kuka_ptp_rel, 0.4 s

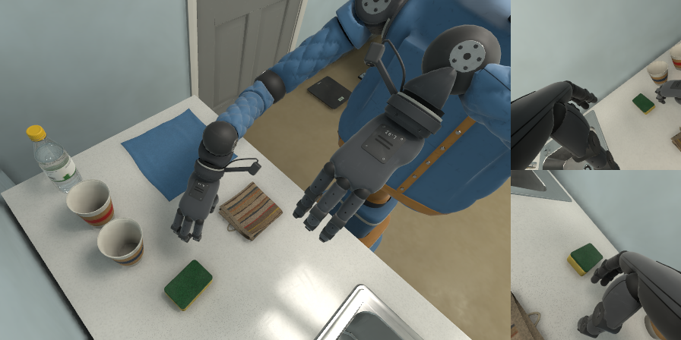R joints 34 25 -25 89 34 -72 3, 581 -227 77, 0 0 -100, 94 35 0, 62, tips 17 6 124, 27 80 125, 6 89 124, -16 86 121. L joints 107 10 -82 93 -111 95 -99, 497 -28 388, 0 0 -100, -100 0 0, 96, tips 17 13 122, 29 -106 123, 6 -107 125, -18 -107 121. Torso joints 499. Camera 773 19 758, -48 -33 -82, -71 70 13

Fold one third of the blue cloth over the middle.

R: PTP_REL {A1 -0.95, A2 10.14, A3 4.44, A4 -7.83, A5 21.80, A6 3.33, A7 -26.94}
R: GRIP(44.7)
R: SET_thumb({thumb_x 0.3, thumb_y 6.4, thumb_z 0.3})
R: SET_index({index_x 0.3, index_y -1.6, index_z -0.1})
R: SET_middle({middle_x 0.0, middle_y -7.5, middle_z 0.1})
R: SET_ring({ring_x 0.5, ring_y -7.0, ring_z 0.1})
